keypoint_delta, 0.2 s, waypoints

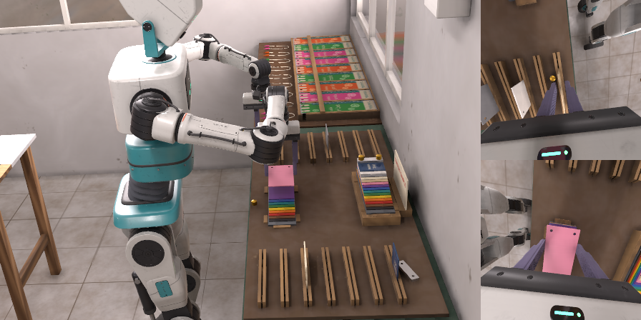R 62 946 1737, 0 100 0, 100 0 -4, 79. L 17 954 2015, 0 100 0, -100 0 5, 22. Base. Camera 1039, -3 46 89, 100 7 0

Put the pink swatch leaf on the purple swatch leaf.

R500506500510500500490500500 L501501500500500501500500501 B500500500
